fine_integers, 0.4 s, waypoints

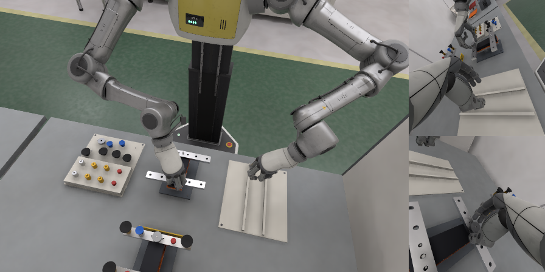R 605 4 104, 0 -2 -100, 80 60 -1, 36, tips 14 25 134, 26 77 135, 7 77 135, -11 43 70. L 540 295 134, 0 0 -100, -37 93 0, 40, tips 14 -23 134, 26 -79 135, 7 -79 135, -11 -43 71. Base. Camera 968 137 860, -59 -8 -80, -20 98 5
60472,403,10398,14051,27961,-263,3612,1430,2453,13394,2553,7669,13544,701,7702,13503,-1097,4326,7049,54012,29513,13394,-5981,30815,-20,3959,1404,-2296,13398,2602,-7873,13544,712,-7877,13513,-1100,-4321,7128,0,0,0

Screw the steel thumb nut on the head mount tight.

60530,161,10506,2112,31383,-55,3649,1413,2475,13420,2553,7660,13546,739,7731,13506,-1098,4317,7026,54009,29515,13398,-5985,30815,-10,3955,1422,-2304,13400,2602,-7878,13542,712,-7882,13510,-1099,-4320,7138,-8,-2,-1
